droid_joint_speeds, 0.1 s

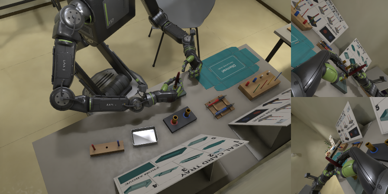R joints 43 50 -68 97 5 20 142, 485 -54 852, -14 99 0, 99 14 1, 9, tips 15 35 124, 24 59 125, 6 59 126, -10 41 58, -21 41 53. L joints 10 23 -19 99 99 -33 19, 490 43 824, 0 -100 0, -100 0 0, 24, tips 15 -27 124, 24 -66 125, 6 -67 125, -9 -40 66, -21 -39 59. Torso joints 307. Base. Camera 714 -633 1640, -31 45 -84, 80 60 3

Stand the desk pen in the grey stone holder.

[0.02, 0.01, -0.01, 0.02, 0.00, -0.02, 0.02, 1.00, 0.000, 0.000, 0.000, 0.000, 0.000, 0.000, 0.000, 0.000, 0.000, -0.010, 0.007, -0.013, -0.003, 0.009, -0.018, 0.01, -0.03, -0.05, 0.01, -0.06, 0.04, 0.04, 0.75, 0.000, 0.000, 0.000, 0.000, 0.000, 0.000, 0.000, 0.000, 0.000, 0.000, 0.000, 0.000, 0.000, 0.000, 0.000, 0.000, 0.000, 0.000, 0.00]
